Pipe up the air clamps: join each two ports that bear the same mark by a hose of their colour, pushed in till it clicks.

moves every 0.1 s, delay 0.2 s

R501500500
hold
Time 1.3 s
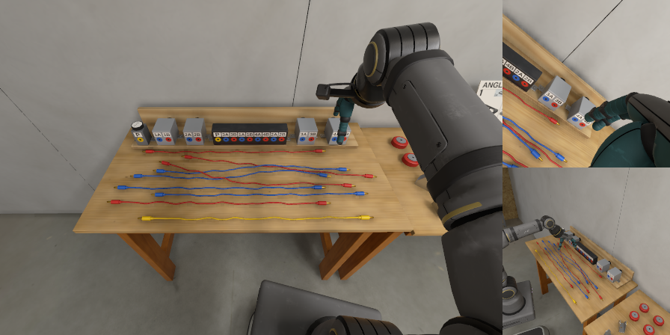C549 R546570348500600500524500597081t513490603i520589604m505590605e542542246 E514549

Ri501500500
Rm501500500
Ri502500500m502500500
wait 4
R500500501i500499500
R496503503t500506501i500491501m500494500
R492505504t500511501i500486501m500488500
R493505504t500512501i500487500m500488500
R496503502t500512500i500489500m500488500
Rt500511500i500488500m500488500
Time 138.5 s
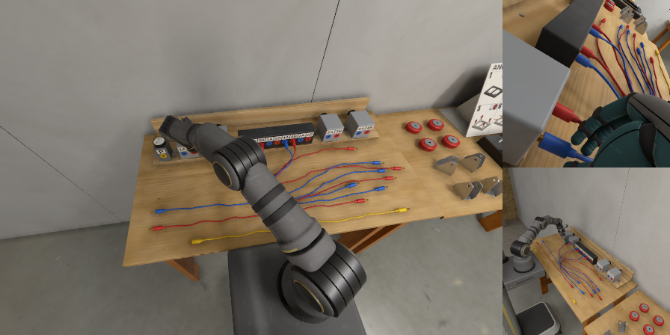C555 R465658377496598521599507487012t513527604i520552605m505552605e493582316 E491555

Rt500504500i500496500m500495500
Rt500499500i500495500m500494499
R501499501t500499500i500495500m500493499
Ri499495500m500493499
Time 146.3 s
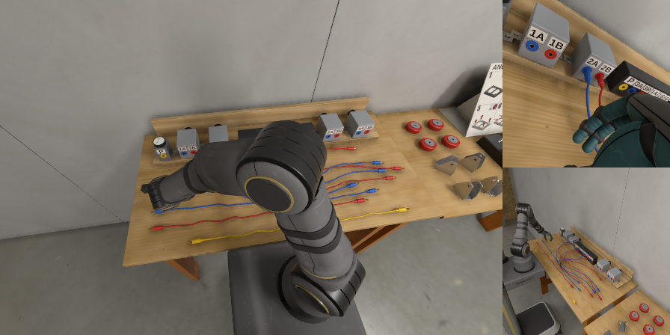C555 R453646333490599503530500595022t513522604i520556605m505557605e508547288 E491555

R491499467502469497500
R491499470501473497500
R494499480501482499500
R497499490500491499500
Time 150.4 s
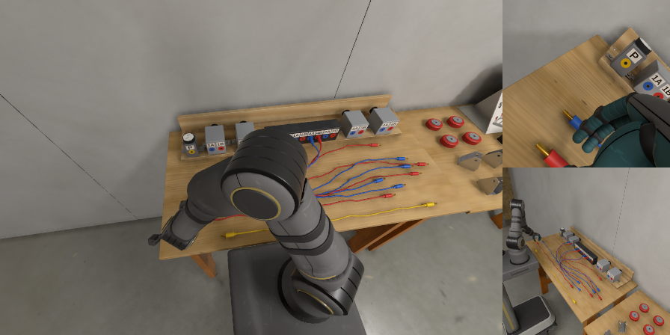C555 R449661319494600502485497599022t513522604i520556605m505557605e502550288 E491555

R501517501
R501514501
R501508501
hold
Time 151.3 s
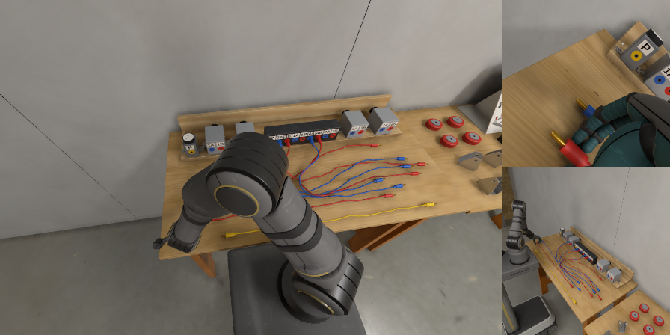C555 R449668319494600502484497599021t512522604i520555605m505556605e497554290 E491555

Ri500495500m500495500
R501498501500501500500t500504500i500495500m500495500
R501488502500505500500t500501500i500495500m500495500
R502475504500510500500t500504499i500498499m500498499
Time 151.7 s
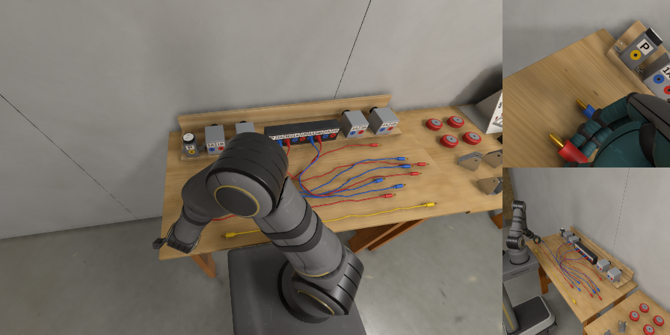C555 R449668319494600502485497599013t513525605i520550605m505550605e497554290 E491555

R504462511500519501500t501511496i499497498m500496497
R508457519499527500500t502518494i498495497m500494496
R512460529499532500500i498493497
R516468537499533500500m499492496
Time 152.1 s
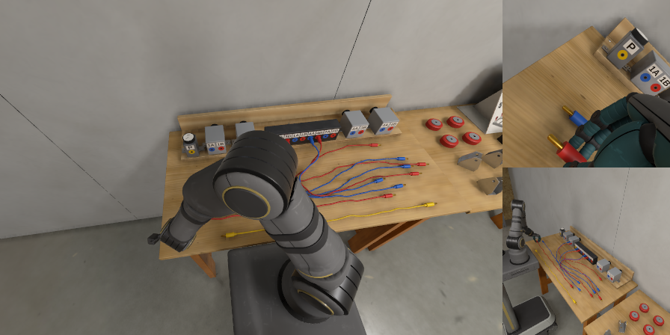C555 R449660321493600503500497600010t513526604i520548605m505549605e503550288 E491555

R519479544499534500500
R520487548499534500500
R520493550499534500500
R520496551500534500500
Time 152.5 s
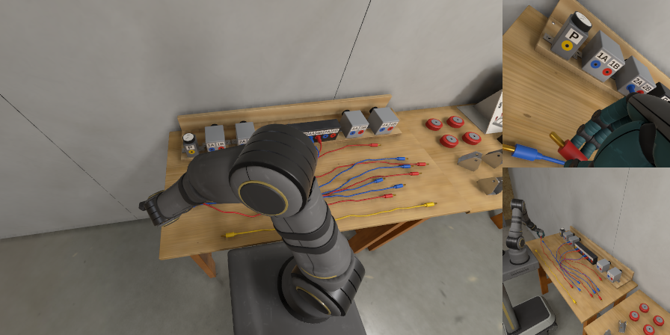C555 R455649334495600504539498592009t513527604i519549605m505548605e504550291 E491555

R521499551500533500500
R521501551500533500500
R521503551500533501500
R520505551500534501500
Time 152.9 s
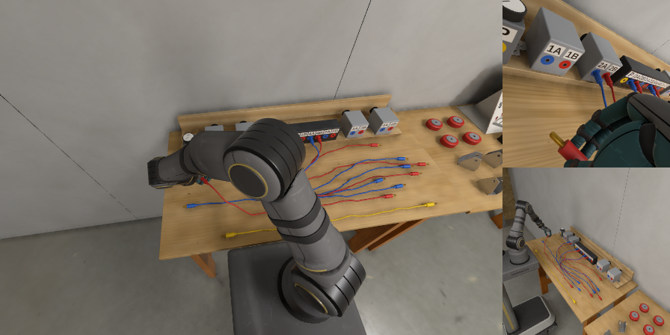C555 R461648351497600505572499569009t513527604i519549605m505548605e501556299 E491555

R519509550500534501500
R517515548500532500500
R513520539501525500500
R508523529501516500500
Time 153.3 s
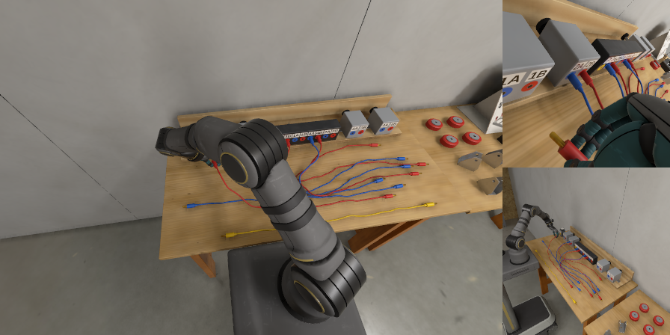C555 R468650369498600505594500535009t513527604i519549605m505548605e497569311 E491555

R504516517501508501500
hold
R501501502
hold
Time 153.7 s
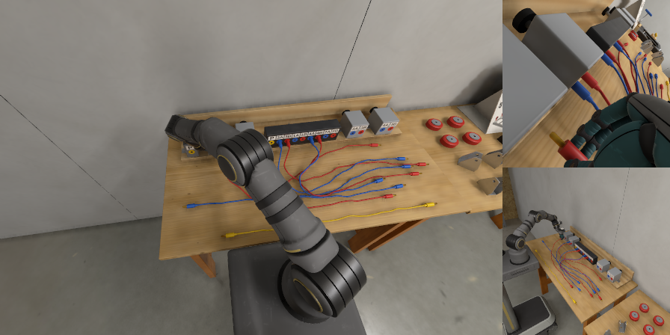C555 R471657378499600506599500516009t513527604i519549605m505548605e495579316 E491555

hold
hold
hold
R501500503499499500500t501519493i499490497m500491496
R501500505498499499500t501520492
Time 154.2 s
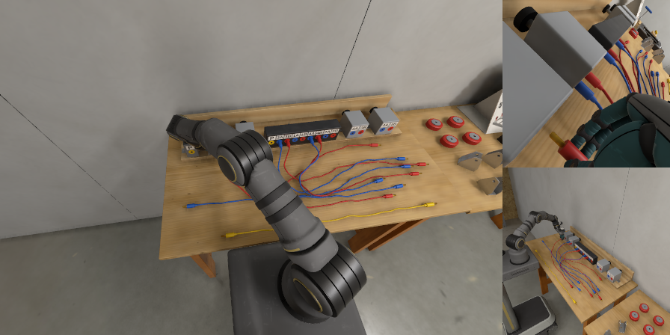C555 R470657378499600506599500516009t513527604i519549605m505548605e495579316 E491555

R501500508497499499500i498490496m499490495
R500499510t502520492
R500499510
R500499510
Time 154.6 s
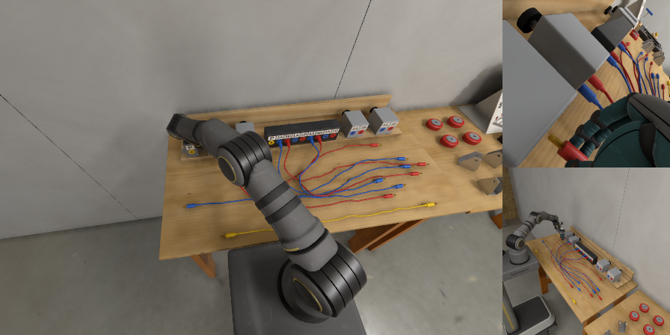C555 R470657380500600504599500517008t512527604i520548605m506549605e494582318 E491555

R499500510
R499499512
R499499510
Rt505520493
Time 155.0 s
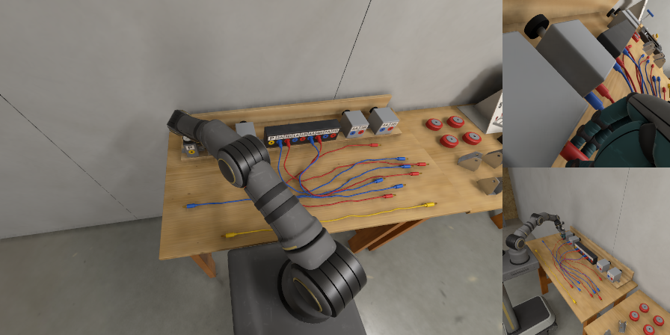C555 R470657383500600503599500517008t511528604i519548605m505549605e494586319 E491555

hold
hold
R500499502t504515495i499492497m500492496
R501500498501501500500t501505499i500497499m500497499
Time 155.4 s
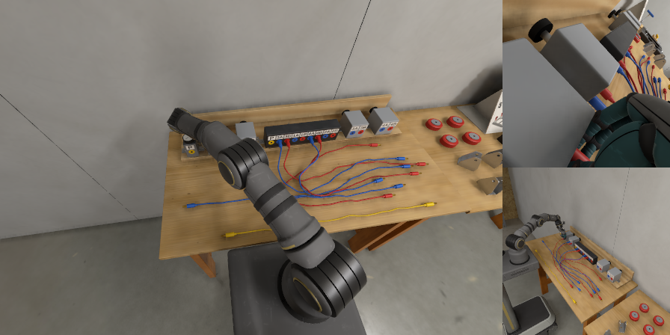C555 R470657385500600503599500517008t510528604i519548605m505549605e494588320 E491555

R501501489503506501500t500499500i500501500m500501500
R501502480505511503500t500499500i500501500m500501500
R501502480507515504500t499499500i500502500m500502500
R501500487508516504500t499498500i500502500m500503500
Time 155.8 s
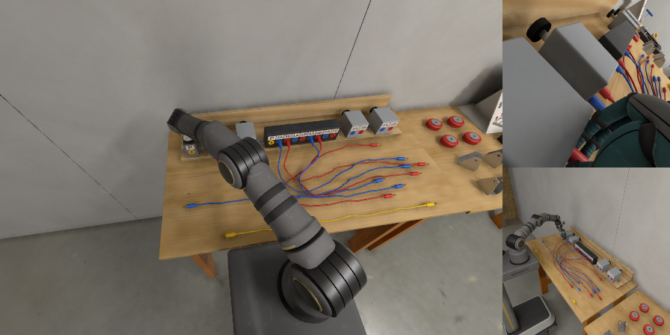C555 R470658383500600505599500513011t511526604i520550605m505550606e494584318 E491555

Ri499502500
R501499499502506501500t500499500i500502500m500503500
Rt501500500i500502500e503501503
Rt502500500
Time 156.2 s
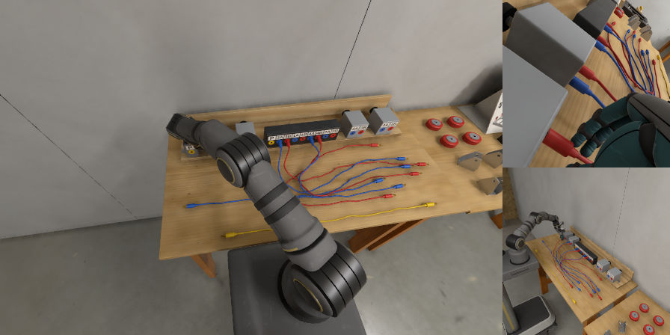C555 R470658379497599513600503498015t510525604i519552605m505552605e494581317 E491555

hold
hold
R501500500503505501500t501503500i501497500m500497500
R500500500506511503500t501505500i501495500m500495500
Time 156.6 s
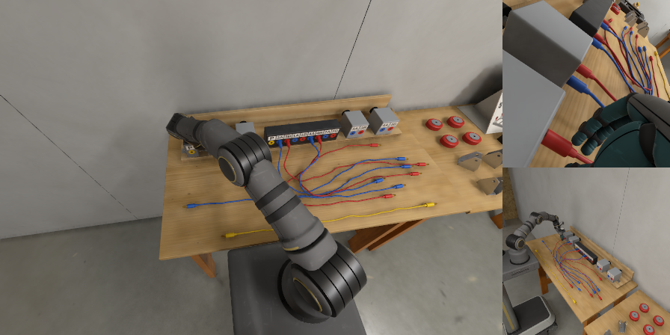C555 R470658379497599513600503496017t512524604i519554605m505554605e495582318 E491555

R500500499508515504500i500495500m500495500
R500499499508516504500t500504500i500494500m500494500
R501499499t500504500i500494499m500494499
R501499500503505501500t500504500i500494500m500494499
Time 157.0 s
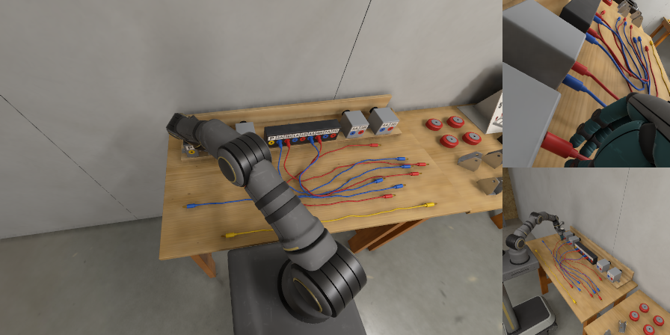C555 R470658379496598520599507484008t513529604i520549606m505550606e495581317 E491555

Rt500499500m500493499
Ri499500499m500493499
R501500501500501500500t502515495i498492497m500492496
R500500502t503528488i496487494m499488492
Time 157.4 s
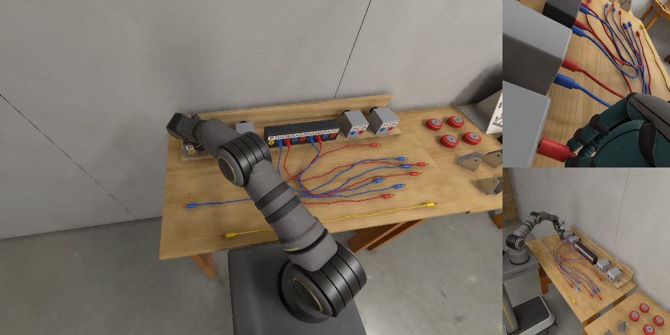C555 R470658378496597524597509478005t512528605i521544606m505547607e494581317 E491555

R500500504t505536481i495482492m498484489
R501500505i496482491
R501499507
R500499510
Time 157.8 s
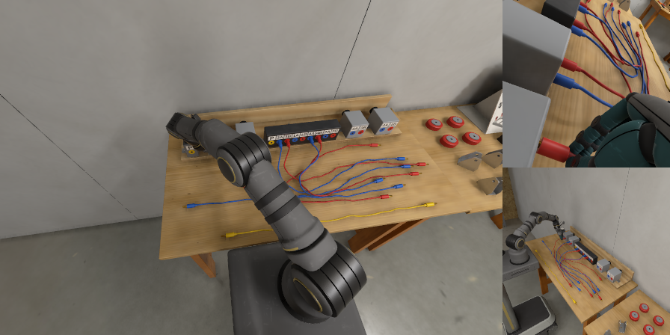C555 R470658379497597524597509477000t512531604i519544606m506544605e494582318 E491555

R499500513
R499501515t506534481
R499501517m498484490
R499501517
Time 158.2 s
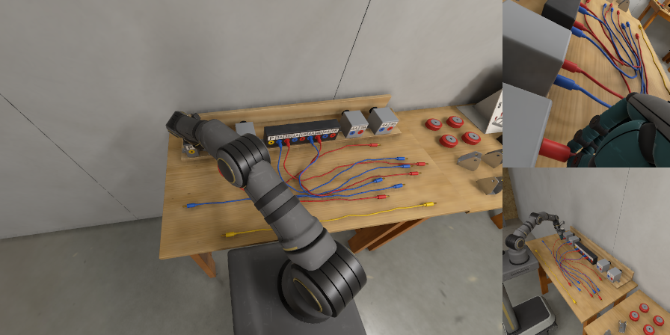C555 R469657380497597523597509477000t512532604i520544606m505544605e494583319 E491555

R499501516
hold
hold
hold
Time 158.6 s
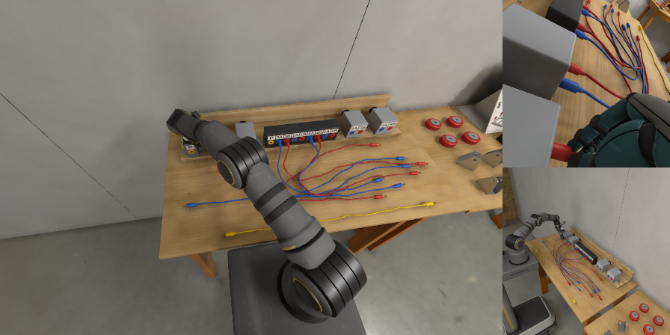C554 R469657382497597523597508476000t512533604i520545606m506545605e493586320 E491555

hold
hold
R501501504
R502500498501500500500t504524488i497486494m499489494
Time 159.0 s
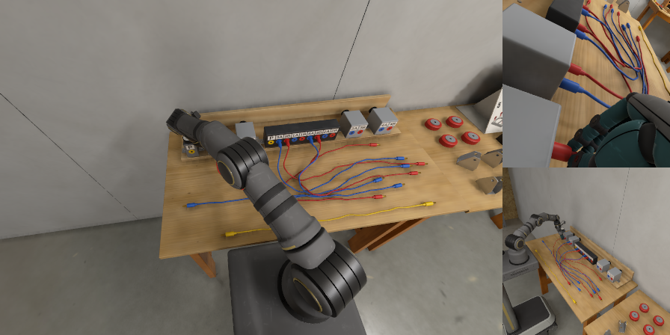C554 R469657382497597523597508476000t512533604i520545606m506545605e493587321 E491555

R504500497500500500500t502506497i499499498m499501498
R504499498t500491500i499511500m499510500
R504497499t499489500i499515500m498511500
R504494499t500489500i499512499m499510500
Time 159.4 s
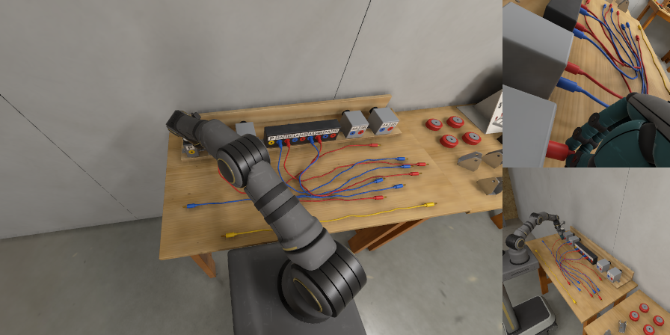C555 R470657380497597523597509476002t513532604i521545606m507548605e494583318 E491555

R502488498t500494500i499504499m499504500
R501483497500499500500t500498500
R498479490499491499500t500501500
R495478484498483499500
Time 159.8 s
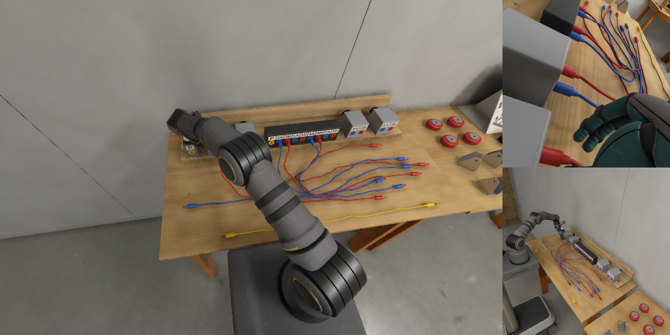C555 R471655379497597523597508476024t512521604i520557605m505558605e495581317 E491555

R491482477498474499500
R488487473498469499500
R486493471497466498500
R485496470497465497500
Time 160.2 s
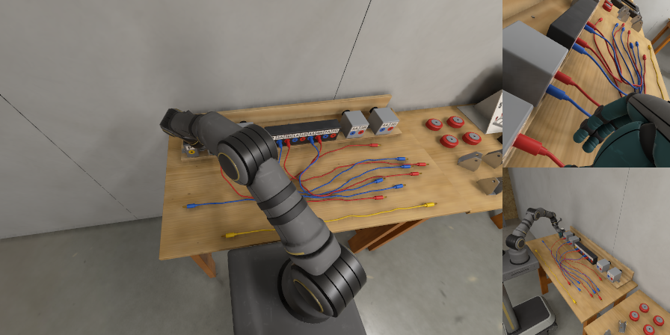C555 R468648372493598520600507502022t512522604i520557605m505557605e497569310 E491555

R485498470497466497500e509477481
R484499470498466497500e510479482
R484500471498466497500
R484501471499465497500
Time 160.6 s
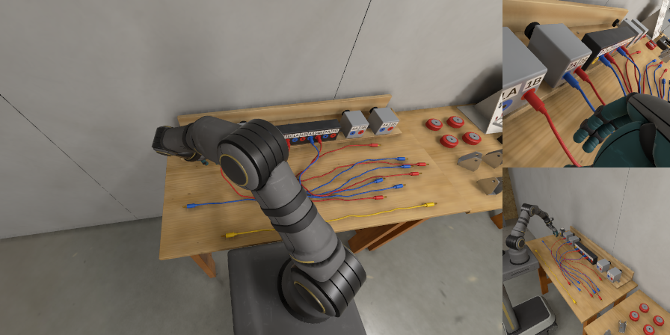C555 R462647362489599513591504542022t512522604i520557605m505557605e500560303 E491555

R484503471499466497500
R485504470499466497500
R485505470499466497500
R485505471500466497500
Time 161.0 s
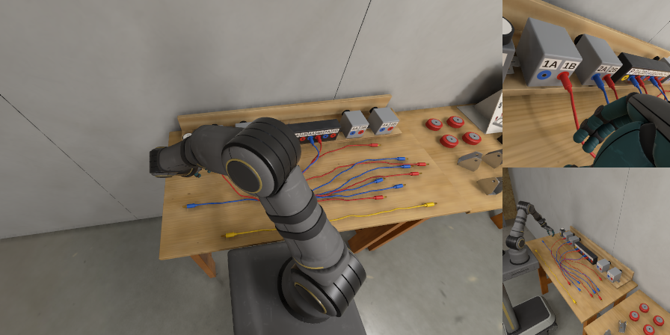C555 R456648351489599507566502575022t512522604i520557605m505557605e502554297 E491555

R485507472500466497500
R484510473501466497500
R486515475501466497500
R488520478501466497500
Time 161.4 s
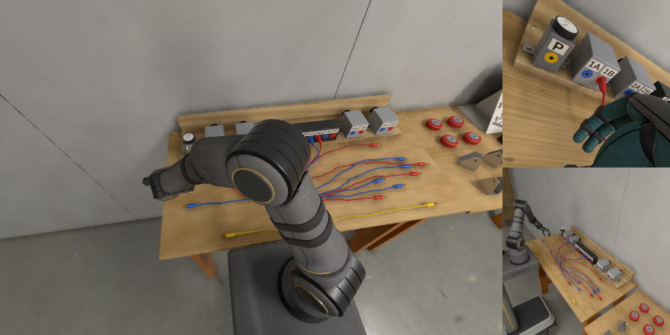C555 R451650342490599504535500594022t512522604i520557605m505557605e504552293 E491555

R492525484501468498500
R495527489501472498500
R498519494500482499500
R500510498500491500500
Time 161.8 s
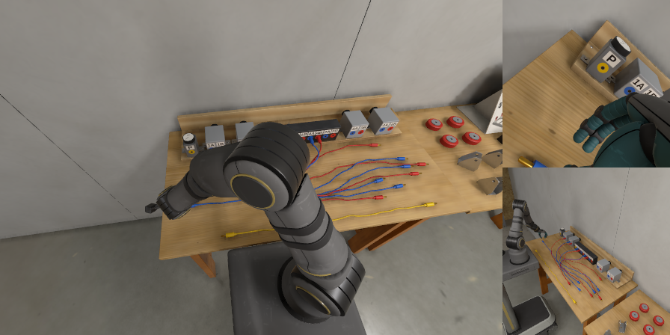C555 R447658335493600502491497600022t512522604i520557605m505557605e502552292 E491555

hold
hold
hold
R501503501500500500500
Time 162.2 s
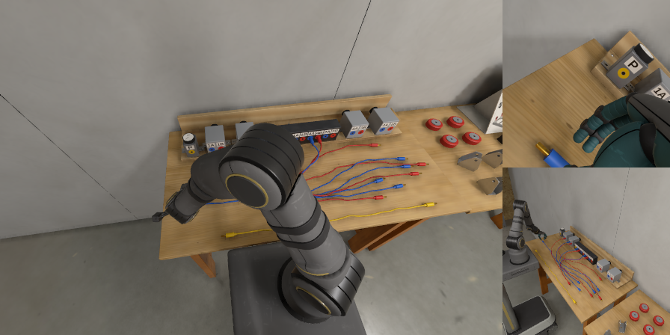C555 R447661334493600502483497599022t512522604i520557605m505557605e502552292 E491555

R501508501
R500514501500499500500
R500517501
R500517501
R501513500
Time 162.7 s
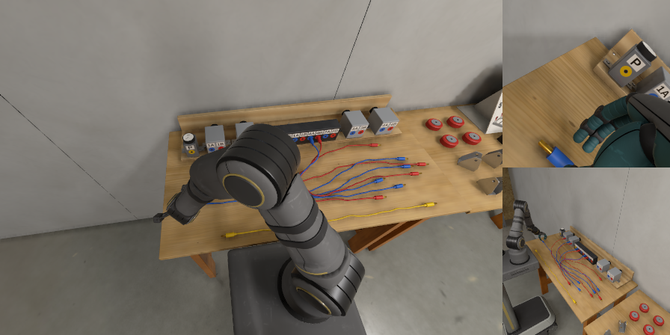C555 R447664334493600502483497598022t512522604i520557605m505557605e499554294 E491555

R501508500
hold
hold
R501501501t500499501
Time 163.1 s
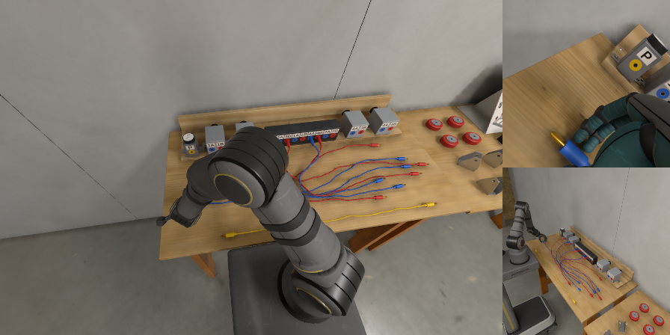C555 R446668334493600502483497598022t512522604i520557605m505557605e497556295 E491555

Rt500501500i500501500
Rt501510498i500496500m500495499
Rt502518494i499492498m500491497
Rt502518494i499492498
R501499501500501500500t501509498
Rm500495499
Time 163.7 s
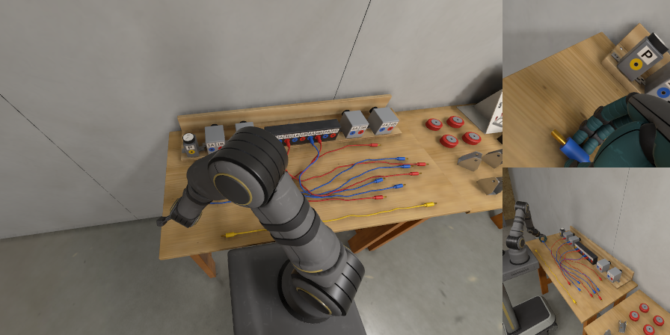C555 R447669334493600501483497598011t513530602i519554604m505553604e497556295 E491555

Ri500494499
R501497501500502500500t500509497i500493499m500494499
R501488501500506500500t500510496m500494498
R501476503500511500500
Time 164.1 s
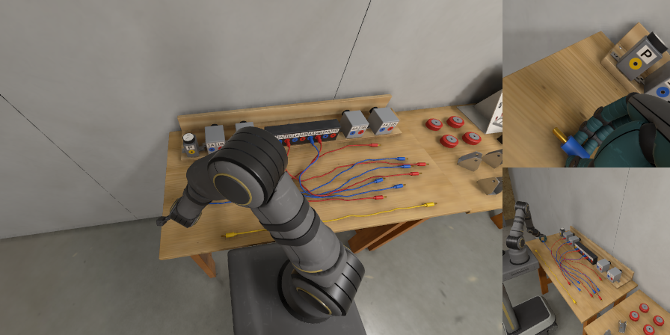C555 R447669334493600502483497599010t514531603i520553605m505552604e497556295 E491555

R502466506499519500500t501512496i499493498m499493497
R504463510498527500500
R507465515497532500500
R510469522497533500500
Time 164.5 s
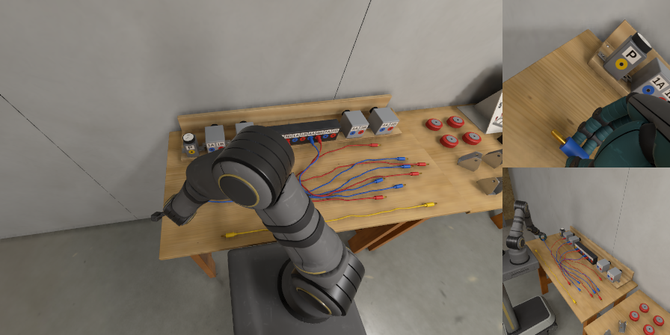C555 R447660335493600502499498600009t513530603i520552605m505552604e501553293 E491555

R512477529498534500500
R514485534498534501500
R515493537498534501500
R516496538498533501500
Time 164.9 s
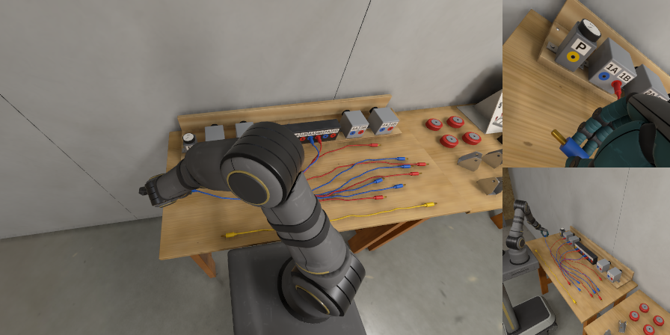C555 R450650343494600502538501593009t513530603i520552605m505552604e501554295 E491555

R516498539499533501500
R516499539499534501500
R516501539499534501500
R516504538499534502500e493531528
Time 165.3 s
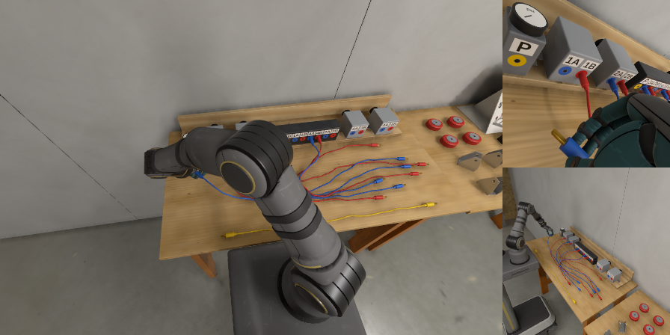C555 R455649356493600502571503570009t513530603i520552605m505552604e498560302 E491555

R514508537500533502500
R513512536500532502500
R509518531500525502500
R506521525500517501500
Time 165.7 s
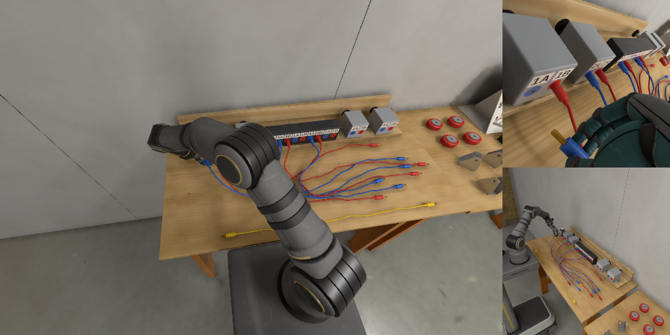C555 R460651369493600504593505536009t513530603i520552605m505552604e495572312 E491555

R503516515500509501500
R502508507
hold
hold
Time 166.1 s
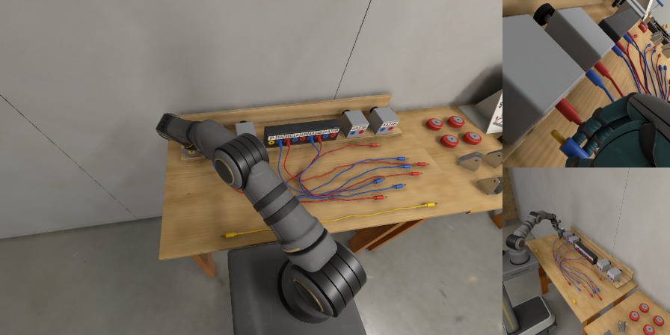C555 R462657377493600505599507516009t513530603i520552605m505552604e493582316 E491555

hold
hold
R500499500
hold
R500499500
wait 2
R500499502t502516494i498491497m500491497
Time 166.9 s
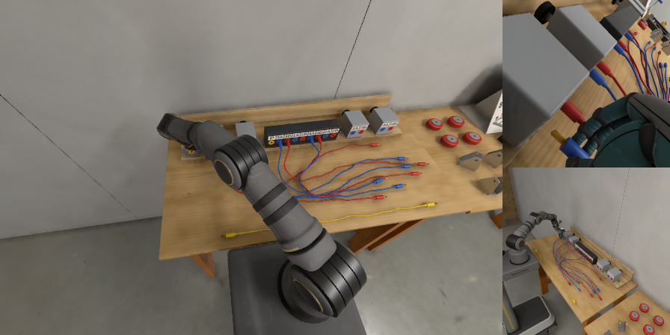C555 R461657377492600505599507516009t513530603i520552605m505552604e493582316 E491555

R500500504499500500500t502517493
R499500507t502518493m500490496
R499500509i499491497
R499499509
R500499509
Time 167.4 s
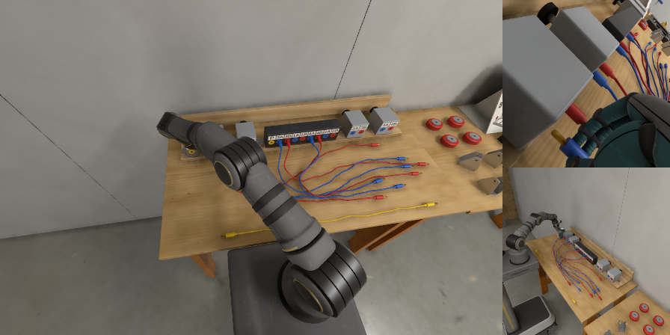C555 R461657379492600504599507516008t513530603i519551605m506551605e492585317 E491555

R499499511
R499499512
R499499510
hold
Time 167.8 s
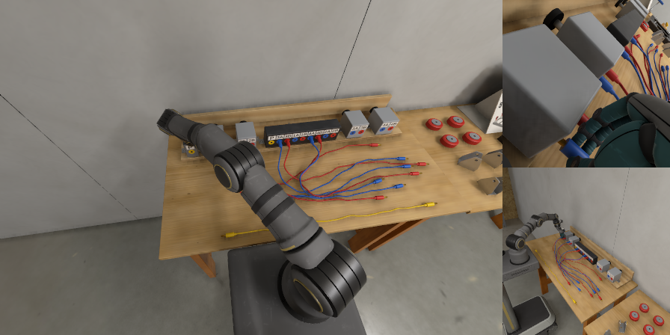C555 R460657382493600504599507516008t511531603i520551605m506551605e491590319 E491555

hold
Rt506518493
hold
Rt505514495i499493498m499492497
R501499501t502505498i500498499m500497499
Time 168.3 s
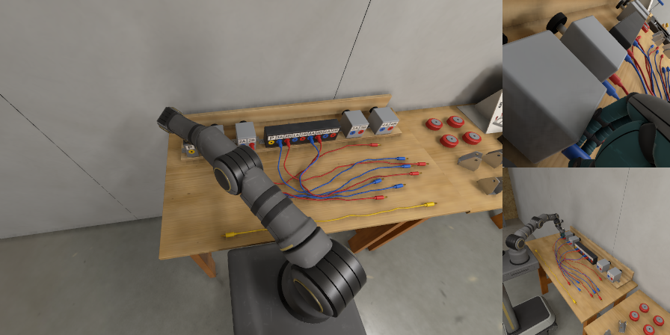C555 R460657383493600504599507515008t510531603i519551605m506551605e491592319 E491555

R501499498501501500500t500499500i500501500m500501500
R502500489503506502500t500499500i500501500m500501500
R504501480506511503500t500499500i500502500m500502500
R504501480509515505500t500499500
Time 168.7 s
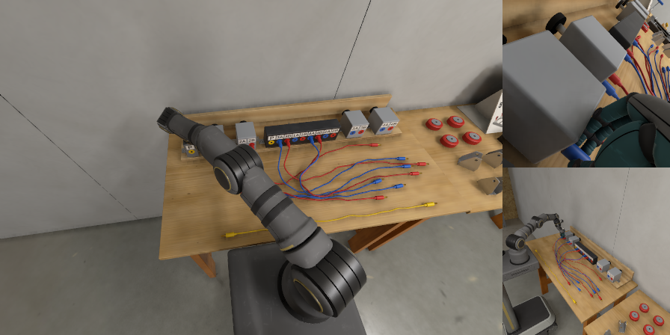C555 R460657382492600505599507514012t510529604i520553605m506553605e491590318 E491555

R504500487510516505500
R502500496507512504500
Rt501498500
R501500500t502497501
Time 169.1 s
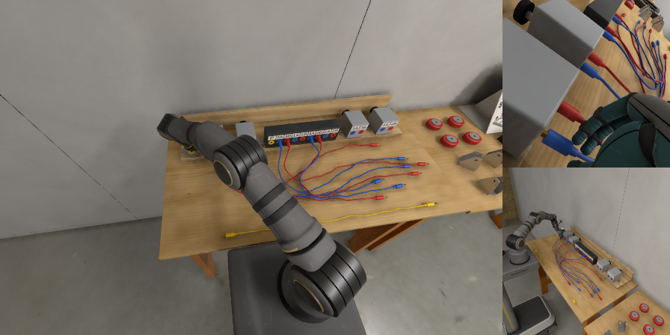C555 R461657377489598517599512498013t510528603i520554605m506554605e493581316 E491555

Rt502497501
hold
hold
Rm499501500
hold
R502500500
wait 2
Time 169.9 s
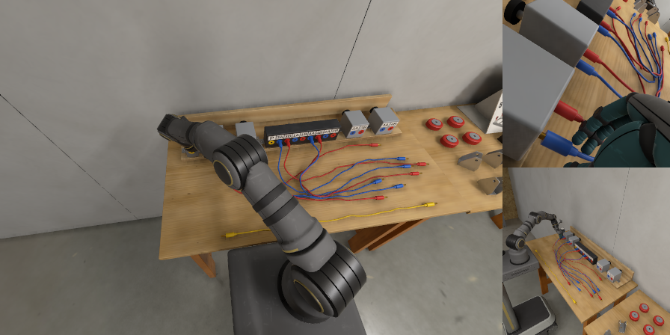C555 R461658377489598518599512496017t512525604i520554605m505554605e493581316 E491555

hold
R502499499504506502500t501503500i500499500m500498500
R502499498507512503500t501505500i500497500m501496500
R502499497510516505500t500505500m501496500
R501500498510516505500t500505500i500496500m500496500
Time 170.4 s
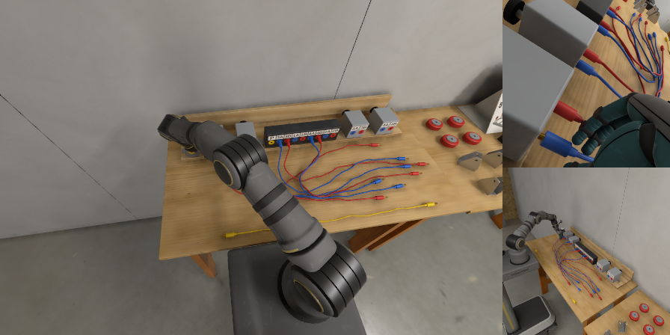C555 R461658377489597519599513495016t512525604i520554605m505554605e493581316 E491555

R501500499t500504500i500496500m500495500
Rt500505500i500496500m500495500
Rt500499500i500496501m500494500
Rt500500499i500496500m500493499
